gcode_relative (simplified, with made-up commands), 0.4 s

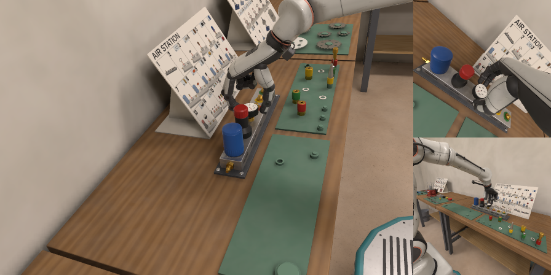R 662 -6 78, -1 -1 -100, 100 9 -1, 53, tips 21 29 177, 34 104 178, 9 104 178, -14 57 92, -30 56 83. Base. Camera 396 801 598, 38 -72 -58, -92 -37 -13

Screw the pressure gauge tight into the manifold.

G91 G1 X1.1 Y0.0 Z-0.3 A0.2 B0.1 C23.2 S52.8
M100 (middle) 0.0 0.3 -0.9
